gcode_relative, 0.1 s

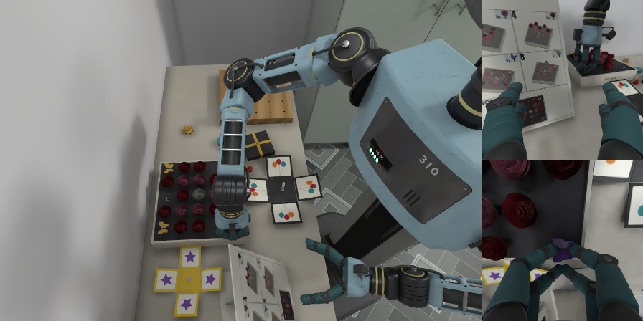R 404 -117 840, 2 7 -100, -94 34 0, 8, tips 18 -11 130, 19 13 131, -19 4 130, -19 -6 130. L 275 64 885, 80 -54 -26, -56 -83 0, 112, tips 19 66 131, 19 -66 131, -19 -66 131, -19 66 131. Base. Camera 483 142 1642, -20 -49 -85, -92 39 -1

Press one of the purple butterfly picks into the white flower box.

T1 G91 G1 X-0.4 Y-0.2 Z-0.5 A0.0 B0.0 C0.0 S0.0
